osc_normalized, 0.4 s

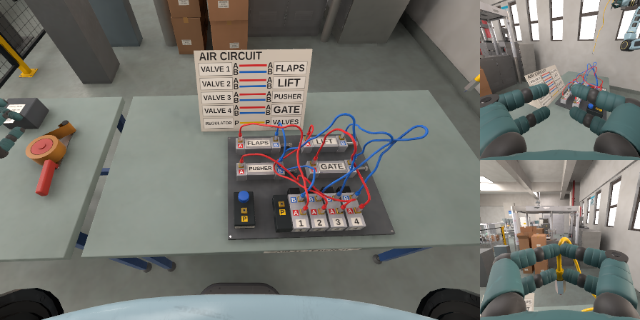R 449 -473 1634, 99 -1 17, -1 -100 0, 0, tips 19 -7 109, 19 7 109, -19 10 106, -19 -11 106. L 429 422 1228, 50 -87 0, -87 -50 0, 26, tips 19 21 109, 19 -21 109, -19 -21 109, -19 21 109. Base. Head 0 57. Camera 122 0 1541, 54 0 -84, 0 -100 0

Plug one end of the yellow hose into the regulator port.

[0.044, 0.626, 0.114, -0.010, -0.028, 0.211, 0.99, 0.000, 0.000, 0.000, 0.000, 0.000, 0.000, 0.000, 0.000, 0.000, 0.000, 0.000, 0.000, 0.000, 0.000, 0.000, 0.000, 0.000, 0.000, 0.54, 0.000, 0.000, 0.000, 0.000, 0.000, 0.000, 0.000, 0.000, 0.000, 0.000, 0.000, 0.000, 0.000, 0.000, 0.000, 0.000, 0.000]
